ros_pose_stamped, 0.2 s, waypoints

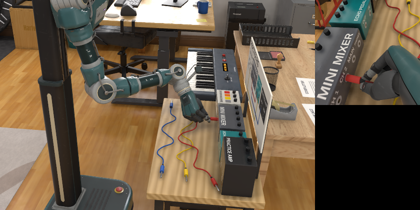R 540 -13 33, 68 18 -71, 4 -98 -21, 0, tips 13 38 125, 17 51 125, 7 45 63, -10 42 56, -22 42 51. Base. Camera 552 -1352 832, -14 86 -49, 98 17 2
pose: {position: {x: 0.5400, y: -0.0133, z: 0.0334}, orientation: {x: -0.926, y: 0.018, z: -0.363, w: 0.105}}
gripper: {position: 0.0000}
thumb: {thumb_x: 0.0131, thumb_y: 0.0381, thumb_z: 0.1246}
index: {index_x: 0.0167, index_y: 0.0506, index_z: 0.1253}
middle: {middle_x: 0.0067, middle_y: 0.0450, middle_z: 0.0627}
ring: {ring_x: -0.0104, ring_y: 0.0419, ring_z: 0.0562}
little: {little_x: -0.0221, little_y: 0.0417, little_z: 0.0509}
base: {forward: 0.0000, left: 0.0000, turn_left: 0.000}

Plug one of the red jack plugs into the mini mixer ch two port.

pose: {position: {x: 0.5363, y: -0.0117, z: 0.0358}, orientation: {x: -0.925, y: 0.016, z: -0.365, w: 0.106}}
thumb: {thumb_x: 0.0151, thumb_y: 0.0311, thumb_z: 0.1236}
index: {index_x: 0.0157, index_y: 0.0616, index_z: 0.1253}
middle: {middle_x: 0.0067, middle_y: 0.0440, middle_z: 0.0717}
ring: {ring_x: -0.0104, ring_y: 0.0399, ring_z: 0.0642}
little: {little_x: -0.0211, little_y: 0.0397, little_z: 0.0569}
base: {forward: -0.0001, left: 0.0000, turn_left: 0.000}
